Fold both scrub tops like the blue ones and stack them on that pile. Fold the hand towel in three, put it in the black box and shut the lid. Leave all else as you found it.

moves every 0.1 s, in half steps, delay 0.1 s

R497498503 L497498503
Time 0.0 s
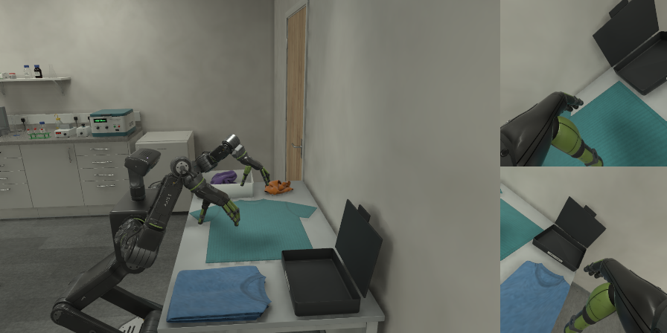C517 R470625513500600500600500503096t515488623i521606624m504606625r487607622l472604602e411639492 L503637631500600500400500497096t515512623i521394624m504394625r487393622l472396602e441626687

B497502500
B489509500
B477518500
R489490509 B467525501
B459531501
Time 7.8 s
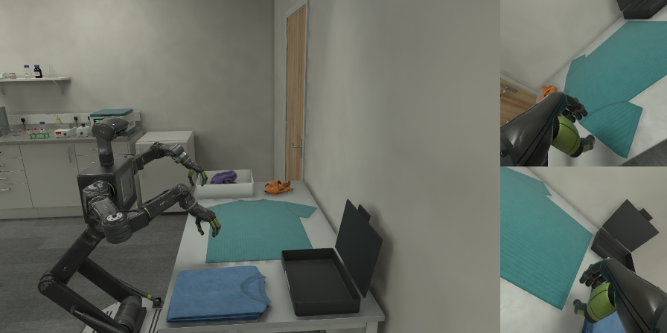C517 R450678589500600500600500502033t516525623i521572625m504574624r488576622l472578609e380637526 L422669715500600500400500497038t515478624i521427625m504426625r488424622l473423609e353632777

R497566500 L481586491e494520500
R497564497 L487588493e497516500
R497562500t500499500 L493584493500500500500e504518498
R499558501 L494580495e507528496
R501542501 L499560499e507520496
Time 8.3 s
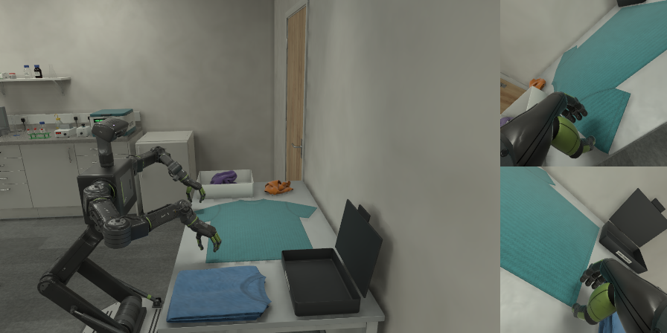C517 R450697590500600500600500502042t515518624i521575625m504575625r488576622l472578609e380642526 L418693712500600500400500497040t515480624i521426625m504426625r488425622l473423609e352638777

R500524500 L499538501e501514499
R497508500 Le500506500
R499498499 L497500500
hold
hold
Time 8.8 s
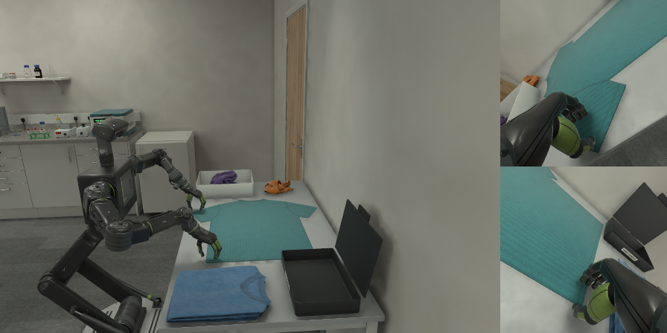C517 R450703590500600500600500502042t515518624i521575625m504575625r488576622l472578609e380645527 L418702712500600500400500497040t515480624i521426625m504426625r488425622l473423609e353642776

hold
hold
R497502500 L497504500
R497508500 L497508500
R497510500 L499510499
R497508500501500499500 L500510500500500497500
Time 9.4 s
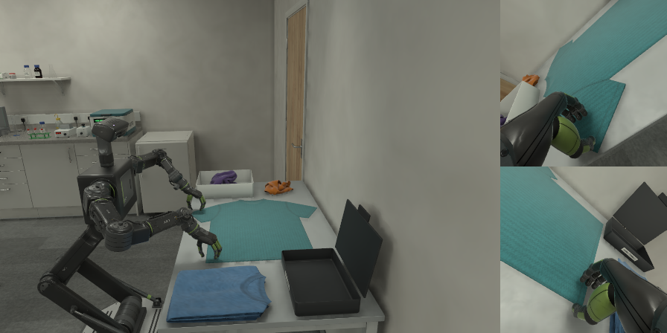C517 R450704590501600500600499502042t515518624i521575625m504575625r488576622l472578609e380645527 L418703712500600500400500497040t515480624i521426625m504426625r488425622l473423609e353642776

R497508500 L499510501
R497508500500500497500 L499510501
R499508499 L500510500
R499510499 L500510500500500497500
R499510499 L499510499
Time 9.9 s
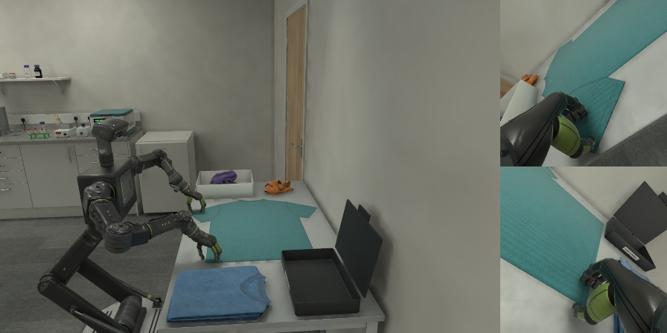C517 R450707590502600500600498502042t515518624i521575625m504575625r488576622l472578609e380646527 L418707712501600500400501497040t515480624i521426625m504426625r488425622l473423609e353643776

R497506500 L499508499
R497498500 L497498500t500500501
Rm500501500 Lm500499500
hold
hold
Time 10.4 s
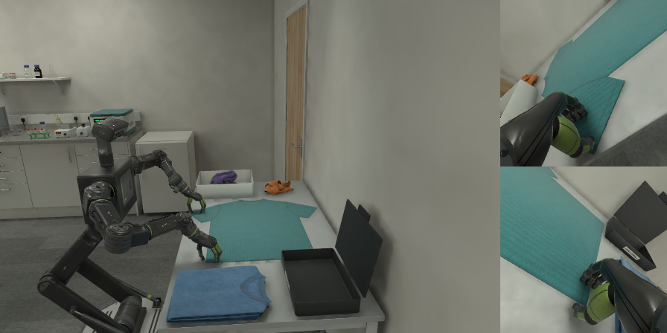C517 R450708590502600500600498502042t515518624i521575625m504575625r488576622l472578609e380647527 L418707712502600500400502497040t515480624i521426625m504426625r488425622l473423609e353644776

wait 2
L500500500t501501500
R500500500 L500502500
R500502500i500500501
R500504500 L499504499
Rm500501501
R497506500
hold
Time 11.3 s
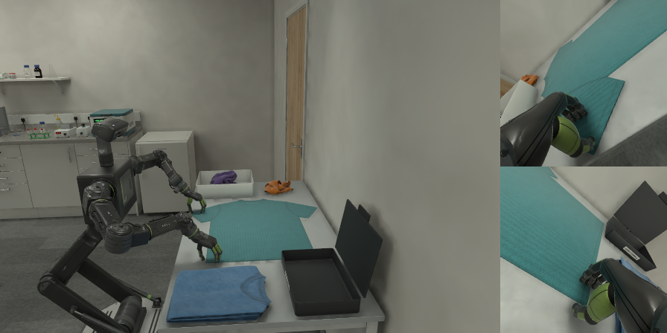C517 R450708590503600500600497502042t515518624i521575626m504575625r488576622l472578609e380647527 L418708712502600500400502497040t515481624i521426625m504425625r488425622l473423609e353644776

hold
hold
Ri500501500
Rt501500501
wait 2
Rt501505500i500494499m500495500r500495500l500496500 Lt501496500i500504500m500504500r500505500l500504500
Rt500506500i500494500 Lm500505500
Ri500494500m500495500r500495500l500496500 Lt500495500i500504500r500505500l500505500
R500506500500500500500t500506500i500495500m500495500r500495500l500495500 Li500504500m500505500r500505500l500505500
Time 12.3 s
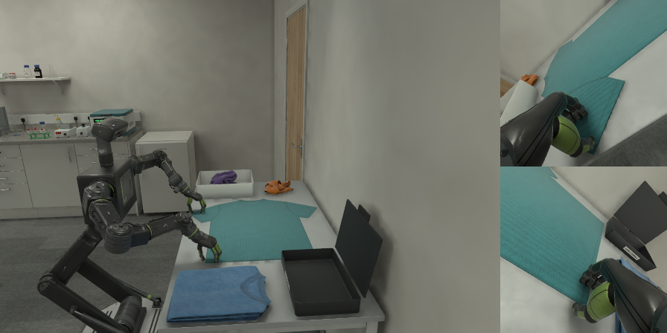C517 R450708590502600500600498502037t515520625i521572625m504572625r488572622l472575609e380647527 L418708712502600500400502497037t515479624i521428625m504428625r488428622l472426609e353644776

Rt501506500i500494500m500495500r500495500l500495500 L500504500t500496500i500504500m500505500r500505500l500505500
Rt501506500i500494500m500495500r500495500l500495500 Lt500496500i500504500m500505500r500505500l500505500
Rt501508499i500494500m500495500r500494500l500495500 Lt501501500i500504500m500505500r500505500l500505500
Rt500508499i500493499m500495500r500494500l500495500 Li500504500m500505500r500505500l500505500
R499506499t500507499i500493499m500495500r500494500l500495500 Li500504500m500505500r500505500l500505500
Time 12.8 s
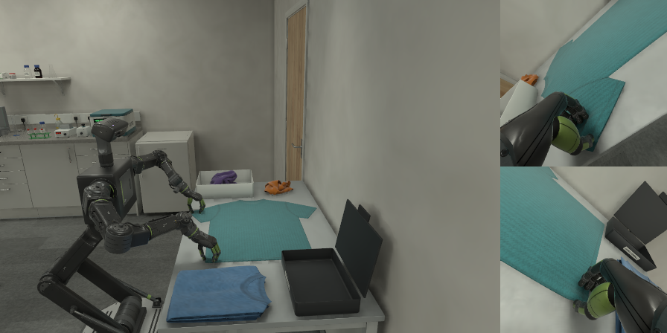C517 R450708590503600500600497503024t515526625i521565626m504565625r488565622l472568609e380647527 L418707712502600500400502497027t514476624i521434625m504435625r488435622l472433609e353644776

Ri500494500m500495500r500494500l500494500 L499506501i500504500m500505500r500505500l500506500
Rt500504500i500495500m500496500r500494500l500494500 Li500504500m500505500r500505500l500505500
Rt500504500i500495500m500496500r500494500l500494500 L497504500i500504500m500505500r500505500l500506500
R497508500t500504500i500494499m500495500r500494500l500494500 Li500504500m500505500r500506500l500506500
Rt500505500i500494500r500494500l500494500 Li500504500m500505500r500506500l500506500
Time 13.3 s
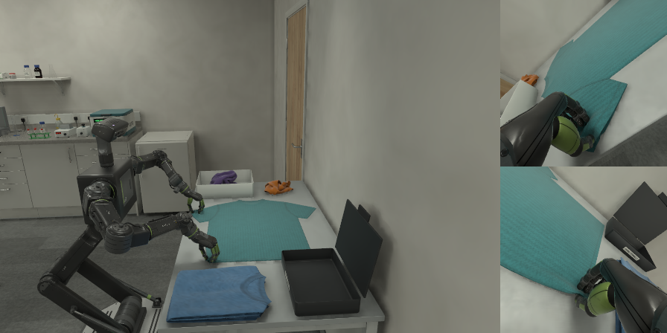C517 R450708590503600500600497502009t515534624i521557626m504558625r488556622l472559609e380647527 L419708712502600500400502497022t515477624i521440625m504442626r488443622l472441609e353644776

R496508499t500505500i500494500m500495500r500494500l501494500 Li500505500m500506500r500506500l501506500
Rt500505500i500494499m500495500r500495499l501494500 Li500505500m500506500r500506500l501506500
R496508499t500507499i500493498m500495500l501495500 Li500505500m500506499
Rt500505499i500496499m500495500 Li500505500m500506499
Rt500507498i500496498m500499499r500499500 Li500505500m500504500
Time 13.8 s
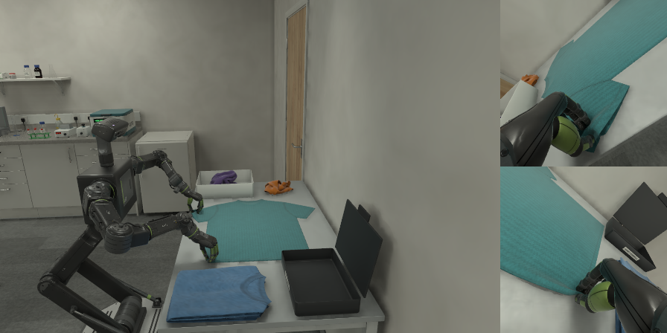C517 R450708590503600500600497502001t515536625i521552626m504553626r488548621l473551610e380647527 L419708712502600500400502497015t515478624i521447625m504449626r488452622l473450610e353644776

Rt500512497i499493498m500498499 Li500505499
Rt501516495i499491497m500497498 Lt500493500i500502499
Lt501487499i500503499m500502499
Lt501484497i500504498m500503498
Lt501486498
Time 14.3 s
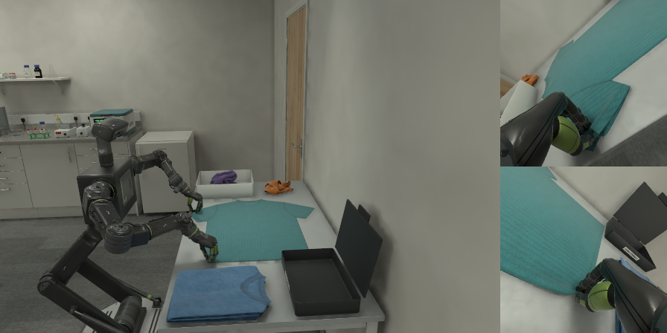C517 R450708590503600500600497503000t515537625i521552626m504553626r488547621l473549610e380647527 L419708712502600500400502497005t515473624i521454624m504454625r488453622l473451609e353644776

Lt501490498i499504498
hold
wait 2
Rt502520493i498488496m501495498 Lt501486496i500509497m501503499
R497506497t503532485i498482492m501491496 Lt503474490i499515493m501507497
R497504497t505542477i497476488m501488494 Lt505465482i497520489m501509494
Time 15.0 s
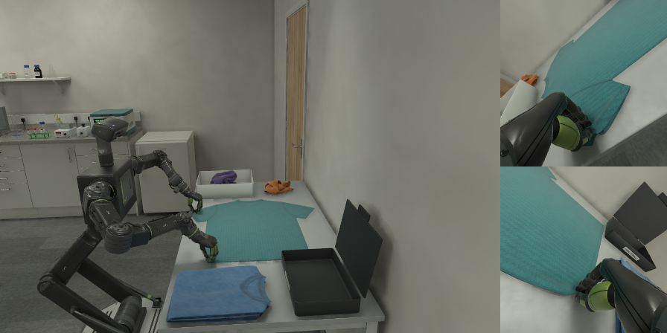C517 R450708590503600500600497503000t515537625i521552626m504553626r488547621l473549610e380647527 L418708712502600500400502497000t515467624i521453625m504454625r488453622l473451609e353644776

R499504499 Lt504465482i496520489m501509494
L499502501t505465482
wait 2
R497502500 Lt504466482i496521489
Rt505542477
Lt505465482
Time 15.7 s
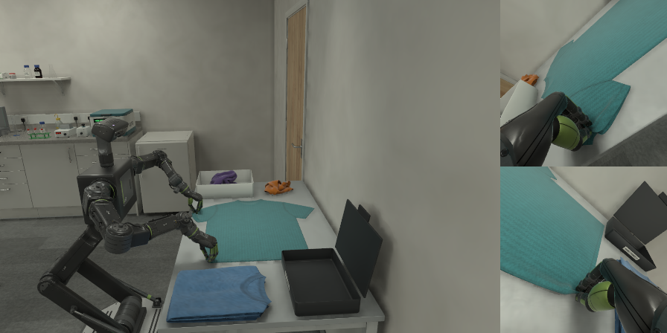C517 R450707590503600500600497502000t515538625i522551626m503553625r488547621l473549610e380647527 L419708712502600500400502497000t515464623i522453625m504456624r488453622l473451609e353644776

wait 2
R500498500 L500492500
R501492499 L501480499
R503482500 L503466500
R503472500 L503456500
R503466500m502488494 L501452501
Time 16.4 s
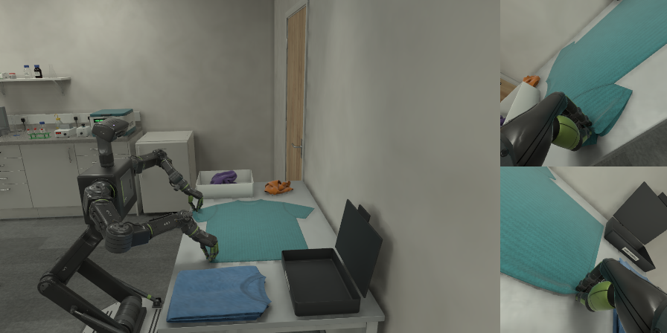C517 R451705590502600500600498502000t515538625i522552626m503553626r488547621l473549610e380646527 L419703712502600500400502497000t515464623i522453625m504456624r488453622l473451609e353643776

R503468500 L501454501
R503474500 L503464500
R503482500 L501474499
R500490500 L501484499
hold
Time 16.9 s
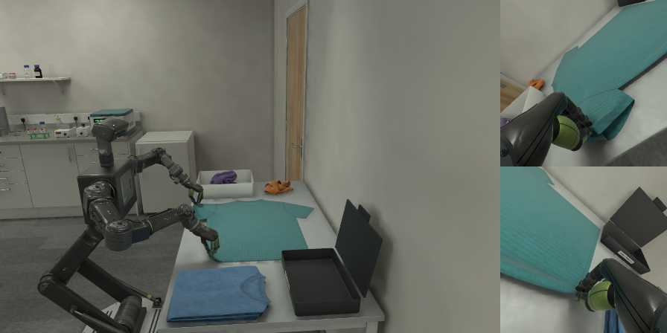C517 R452699590502600500600498502000t516538625i522552626m505553626r488547621l473549610e380644527 L420694712502600500400502497000t515464623i522453625m504456624r488453622l473451609e353640777

hold
L497498500
hold
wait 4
R501496501 L506486500
R504494501 L514474500
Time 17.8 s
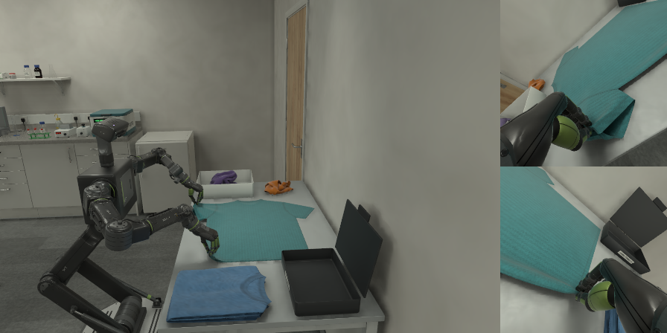C517 R452699590502600500600498502000t516538625i522552626m505553626r488547621l473549610e380644527 L420693712502600500400502497000t515464623i522453625m504456624r488453622l473451609e353640777

R508490500 L524460501
R511488500 L534452502
R514486500 L541448503
R514484500 L544450503
R516484501500500503500 L545452502
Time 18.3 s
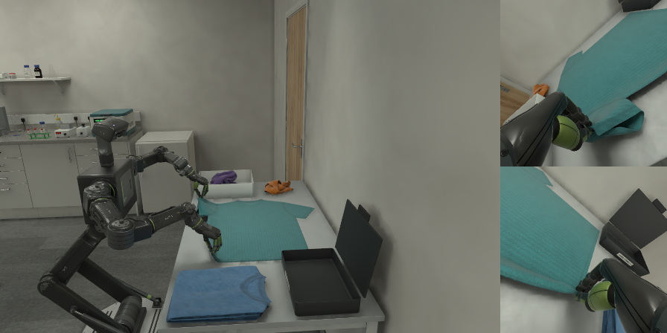C517 R455697590502600500600498502000t516538625i522552626m505553626r488547621l473549610e382644528 L429682713502600500400502497000t515464623i522453625m504456624r488453622l473451609e357637775

R517486500 L547456500
R518488501500500506500 L551460499501500501500
R520488499e512496508 L552466500e542484479
R520488499499500504500e516490512 L557470501e539484479
R520490499500500506500 L559476501500498500500
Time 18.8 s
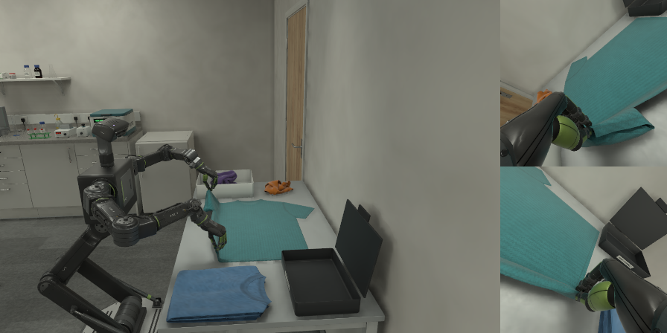C517 R460694590498600500600502503000t516538625i522552626m505553626r488547621l473549610e385642531 L443672713501600500400501497000t515464623i522453625m504456624r488453622l473451609e367634771

R521492501500500506500 L561482500
R523494502 L562486501
R521494501500500503500 L564488502
R521494501500500506500 L562490504
R523496499 L561492503
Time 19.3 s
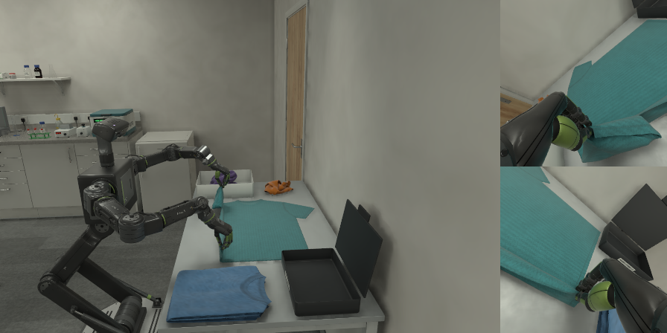C517 R466692590494600500600506503000t516538625i522552626m505553626r488547621l473549610e390641534 L461668713500600500400500496000t515464623i522453625m504456624r488453622l473451609e378633764

R524498501499500504500 L562496501
R523500499499500504500 L562502501
R523502502499500504500 L561508503
R521504501502500504500 L560514504
R521506501502500504500 L558520503
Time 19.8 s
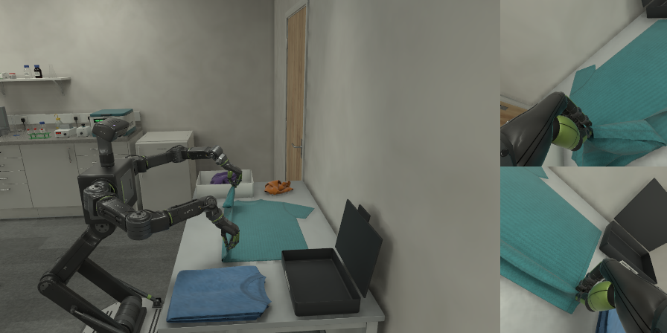C517 R473693591489599500599511503000t516538625i522552626m505553626r488547621l473549610e395641539 L478669714500600500400500496000t515464623i522453625m504456624r488453622l473451609e388633755

R521510501499500504500 L557524501
R521510501499500504500 L555528503
R521512501499500504500 L554534501
R520512499500500503500 L548536502
R516510501500500503500 L537532499
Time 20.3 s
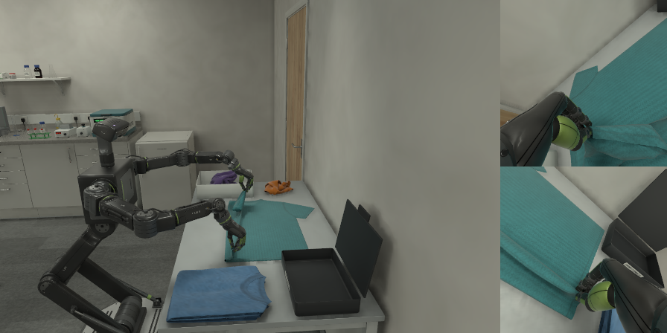C517 R479696591484599500599516503000t516538625i522552626m505553626r488547621l473549610e399642545 L494677714500600500400500496000t515464623i522453625m504456624r488453622l473451609e397635744

R511506500 L523522499
R504502501 L510508498
L501500501
hold
L497498500
